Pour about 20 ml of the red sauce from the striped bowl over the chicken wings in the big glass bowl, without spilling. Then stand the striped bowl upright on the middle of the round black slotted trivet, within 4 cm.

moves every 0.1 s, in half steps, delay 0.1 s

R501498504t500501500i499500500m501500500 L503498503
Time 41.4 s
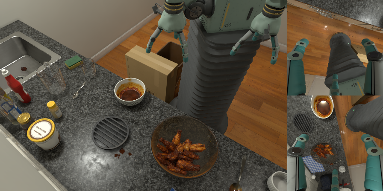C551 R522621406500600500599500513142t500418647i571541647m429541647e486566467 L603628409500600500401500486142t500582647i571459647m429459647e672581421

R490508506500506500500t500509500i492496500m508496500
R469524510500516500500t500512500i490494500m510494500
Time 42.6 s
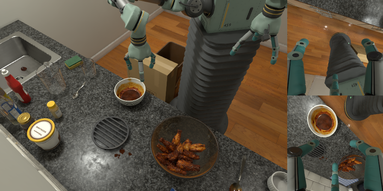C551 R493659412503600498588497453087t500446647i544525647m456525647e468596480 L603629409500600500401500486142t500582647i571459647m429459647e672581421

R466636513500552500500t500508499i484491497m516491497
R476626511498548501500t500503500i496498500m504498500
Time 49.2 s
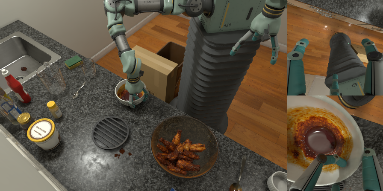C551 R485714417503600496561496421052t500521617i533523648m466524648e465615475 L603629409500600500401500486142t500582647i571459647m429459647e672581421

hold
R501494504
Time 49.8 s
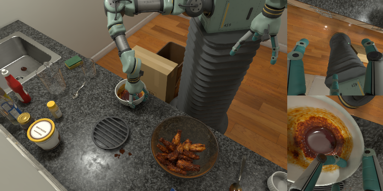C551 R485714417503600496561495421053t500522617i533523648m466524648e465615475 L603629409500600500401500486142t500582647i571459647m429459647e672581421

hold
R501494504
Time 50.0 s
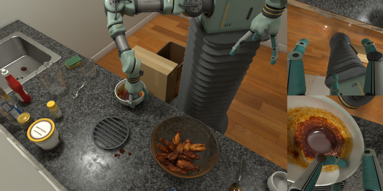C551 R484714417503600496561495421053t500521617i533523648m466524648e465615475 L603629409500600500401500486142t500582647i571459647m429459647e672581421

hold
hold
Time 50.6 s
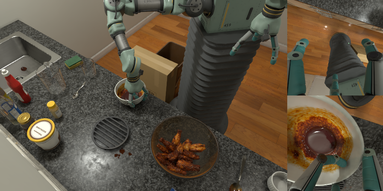C551 R484712418503600496561495421053t500521617i533523648m466524648e465613476 L603629409500600500401500486142t500582647i571459647m429459647e672581421

R511352489503512497500
R520342475505516490500
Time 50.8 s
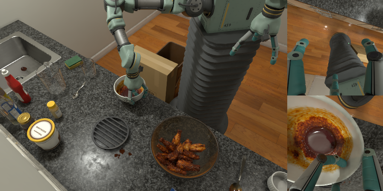C551 R484704417502600496560496420053t500521617i533523648m466524648e466609478 L603629409500600500401500486142t500582647i571459647m429459647e672581421

R539354444504522477500
R558376416505528468500
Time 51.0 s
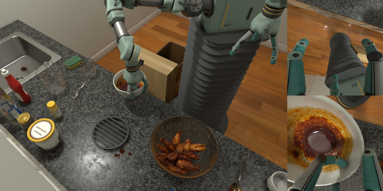C551 R485692416504600497557495418053t500522617i533523648m466524648e466605481 L603628409500600500401500486142t500582647i571459647m429459647e672581421

R573406388502532461500
R581430375500536455500
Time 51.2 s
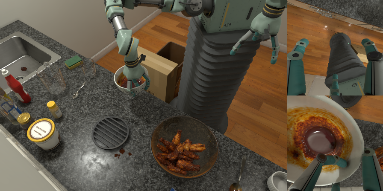C551 R489682410511599497550492414053t500521617i532523648m466524648e466607478 L603628409500600500401500486142t500582647i571459647m429459647e672581421

R585448369496538450500e520646390
R586456366493542447500e533632391
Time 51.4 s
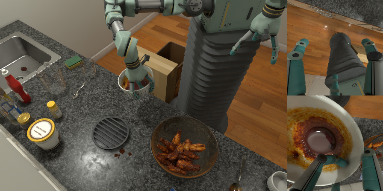C551 R495676400522597496541487410052t500521618i532523648m466524648e466617471 L603629409500600500401500486142t500582647i571459647m429459647e672581421

R585460365490542446500
R583464365486542446500
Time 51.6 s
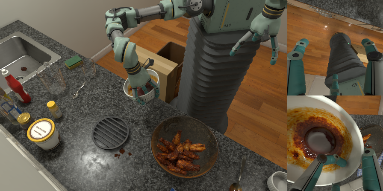C551 R502673389536593491528480406052t500521618i532523648m466524648e468628463 L603629409500600500401500486142t500582647i571459647m429459647e672581421

R582470368481540445500
R578474369479538444500
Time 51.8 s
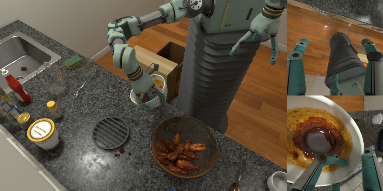C551 R509670377548586483514474404053t500521618i532523648m466524648e471636455 L603629409500600500401500486142t500582647i571459647m429459647e672581421

R577478370474536444500
R575480371471534442500
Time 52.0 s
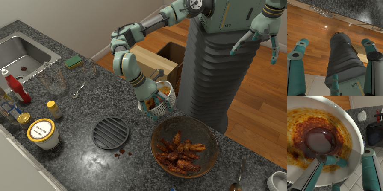C551 R516668366558577473499468405052t500521617i532522648m465524648e475643450 L603628409500600500401500486142t500582647i571459647m429459647e672581421

R573482373468532444500
R572484376466528445500
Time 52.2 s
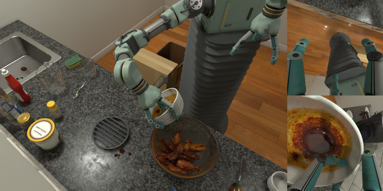C551 R522666355566565462485462409052t500521617i532522648m465524648e479650445 L603629409500600500401500486142t500582647i571459647m429459647e672581421

R571486385465522447500
R566490393465516449500
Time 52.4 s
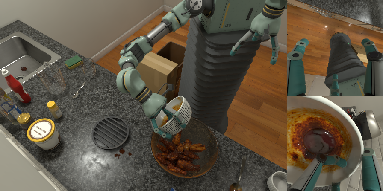C551 R528665345571551452472458414052t500521617i532521648m465524648e485657440 L603629409500600500401500486142t500582647i571459647m429459647e672581421

R559492409470512456500
R549492426473508463500
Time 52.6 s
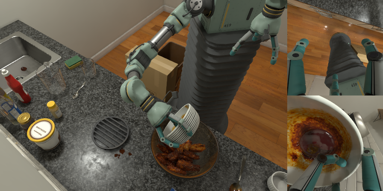C551 R533664335575535444462455419051t500520618i532521648m466524648e493664436 L603629409500600500401500486142t500582647i571459647m429459647e672581421

R533492453482504475500
R519494476
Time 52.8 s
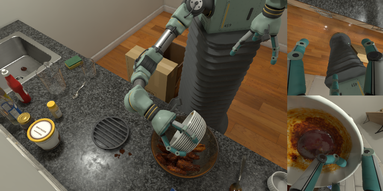C551 R537664328577522441455454424051t500520618i532521648m466524648e500668432 L603629409500600500401500486142t500582647i571459647m429459647e672581421

R509494495496502495500
hold
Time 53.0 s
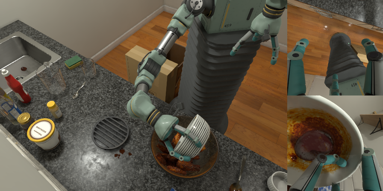C551 R539663325578516439452453426051t500521618i532521648m466524648e503670430 L603629409500600500401500486142t500582647i571459647m429459647e672581421

hold
hold
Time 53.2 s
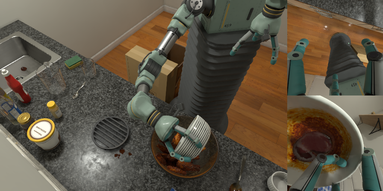C551 R539663325578515439451453427051t500521618i532521648m466524648e503670430 L603629409500600500401500486142t500582647i571459647m429459647e672581421

hold
R503494503502500499500
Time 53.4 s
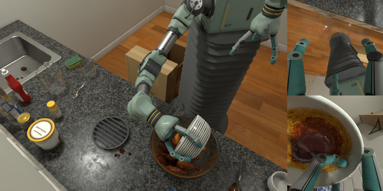C551 R539663325578515439451452427051t500521617i532521648m466524648e503670430 L603628409500600500401500486142t500582647i571459647m429459647e672581421

hold
hold
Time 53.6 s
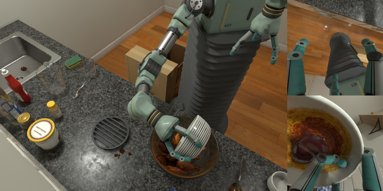C551 R539663325578515439451453427051t500521617i532521648m466524648e503670430 L603629409500600500401500486142t500582647i571459647m429459647e672581421

hold
hold
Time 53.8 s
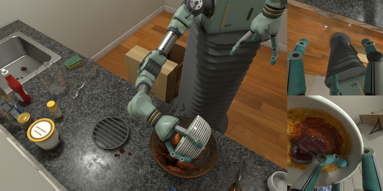C551 R539663325578515439451453427051t500520618i532520648m466524648e503670429 L603629409500600500401500486142t500582647i571459647m429459647e672581421

hold
hold
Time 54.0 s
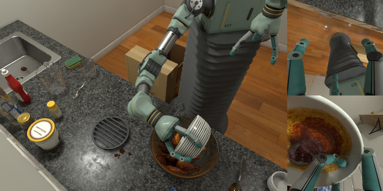C551 R539663325578515439451453427051t500520618i532520648m466524648e503670429 L603629409500600500401500486142t500582647i571459647m429459647e672581421

hold
hold
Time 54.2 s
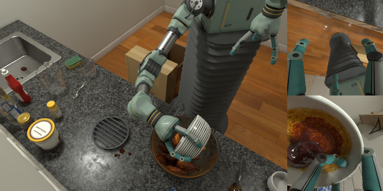C551 R539663325578515439451453427051t500520618i532520648m466524648e503670429 L603629409500600500401500486142t500582647i571459647m429459647e672581421

hold
hold
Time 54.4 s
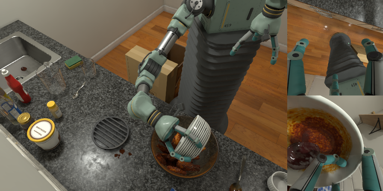C551 R539663325578515439451453427051t500521618i532521648m466524648e503670429 L603629409500600500401500486142t500582647i571459647m429459647e672581421

hold
hold
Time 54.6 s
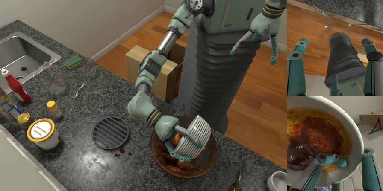C551 R539663325578515439451453427051t500521618i532521648m466524648e503670429 L603629409500600500401500486142t500582647i571459647m429459647e672581421

hold
hold
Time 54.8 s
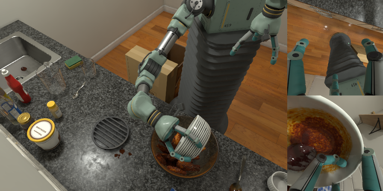C551 R539663325578515439451453427051t500521617i532521648m466524648e503670429 L603629409500600500401500486142t500582647i571459647m429459647e672581421

hold
hold
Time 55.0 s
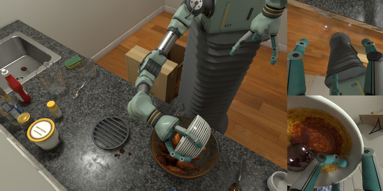C551 R539663325578515439451453427051t500521617i532520648m466524648e503670429 L603629409500600500401500486142t500582647i571459647m429459647e672581421

hold
hold
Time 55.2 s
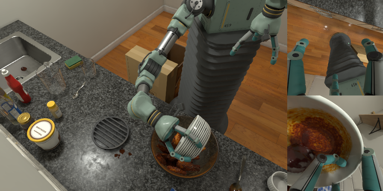C551 R539663325578515439451453427051t500520618i532520648m466524648e503670429 L603629409500600500401500486142t500582647i571459647m429459647e672581421

hold
hold
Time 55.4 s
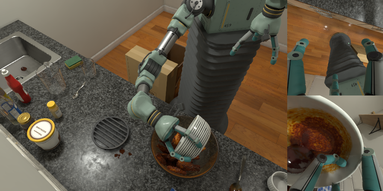C551 R539663325578515439451453427051t500520618i532520648m466524648e503670429 L603629409500600500401500486142t500582647i571459647m429459647e672581421

hold
hold
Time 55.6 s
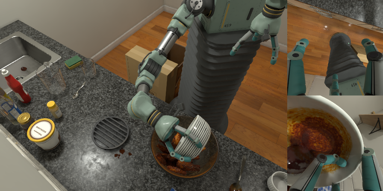C551 R539663325578515439451453427051t500521618i532521648m466524648e503670429 L603629409500600500401500486142t500582647i571459647m429459647e672581421

hold
hold
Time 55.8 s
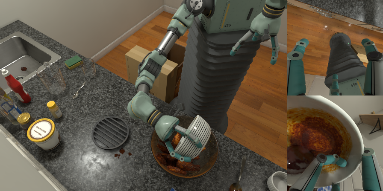C551 R539663325578515439451453427051t500521618i532521648m466524648e503670429 L603629409500600500401500486142t500582647i571459647m429459647e672581421

hold
R494490511493502488500
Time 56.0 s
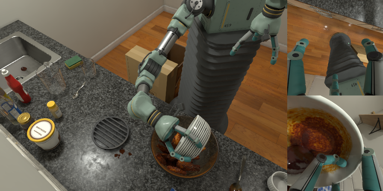C551 R539663325578515439451453427051t500521617i532521648m466524648e503670429 L603629409500600500401500486142t500582647i571459647m429459647e672581421

R483486517484502476500
R475480525479504467500
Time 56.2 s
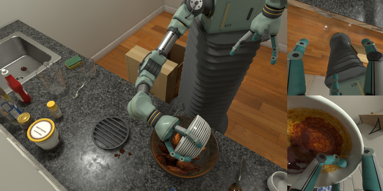C551 R539663325578514439451453427051t500521617i532521648m466524648e503671430 L603629409500600500401500486142t500582647i571459647m429459647e672581421

R471478526476506464500e532546516
R470474529475506463500
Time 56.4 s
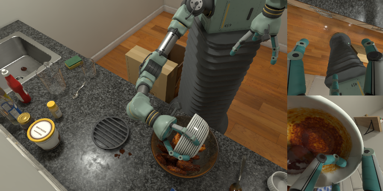C551 R537662326578504437446453430050t500520618i532520648m466524648e505674432 L603629409500600500401500486142t500582647i571459647m429459647e672581421

R470474529475504463500
R470476527476502464500
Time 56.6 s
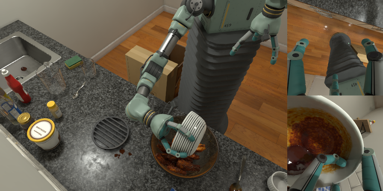C551 R535660328577492436440454434050t500520618i532520647m466524648e507678433 L603628409500600500401500486142t500582647i571459647m429459647e672581421

R473478523477502468500
R481484518485500478500
